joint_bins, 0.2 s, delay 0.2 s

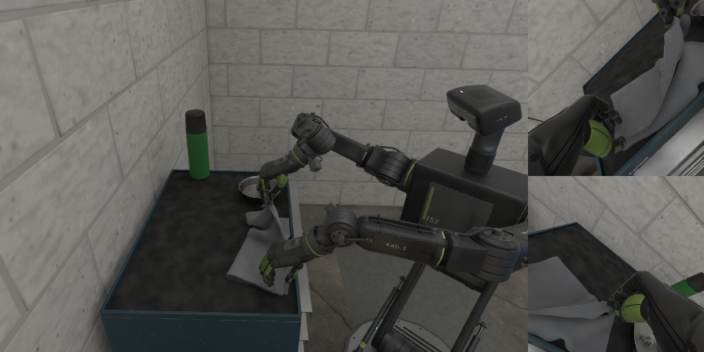R joints 133 70 -107 118 68 -103 83, 439 -391 126, 9 -9 -99, 71 -70 13, 0, tips 11 45 124, 23 51 126, 6 53 127, -13 47 122, -28 49 109. L joints 101 -12 -93 45 101 -51 1, 570 -219 43, 5 -9 -100, -55 83 -10, 23, tips 14 -27 124, 22 -66 126, 3 -65 125, -12 -65 122, -27 -66 110. Torso joints 348. Camera 1040 188 673, -61 -62 -49, -72 70 2

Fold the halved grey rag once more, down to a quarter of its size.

128 128 128 128 128 128 128 0 128 128 128 128 128 128 128 128 128 128 128 128 128 128 128 128 128 128 128 128 128 128 58 128 128 128 128 128 128 129 129 128 128 128 128 128 128 128 128
